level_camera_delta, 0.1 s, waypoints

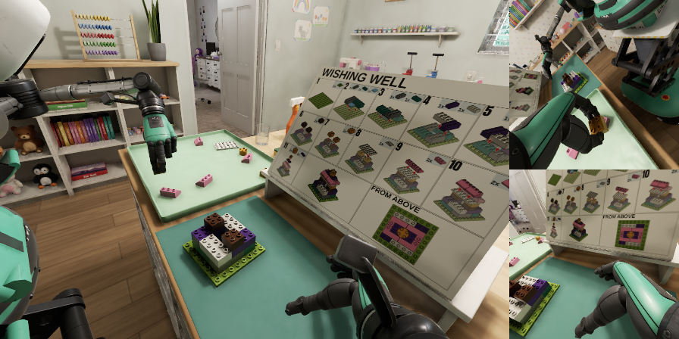R 109 329 233, -49 72 50, 72 0 70, 96, tips 15 -12 123, 21 106 124, 4 106 125, -13 107 122, -28 104 102. L -259 307 567, -1 100 0, -47 -1 88, 26, tips 14 -26 124, 23 -66 126, 7 -67 125, -10 -43 56, -22 -42 51. Camera 393, 2 48 88, 100 -4 0

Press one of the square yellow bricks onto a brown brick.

R500500500499500499500 L546489453500496500485t503475492i498514496m499512496r500500500l500500500
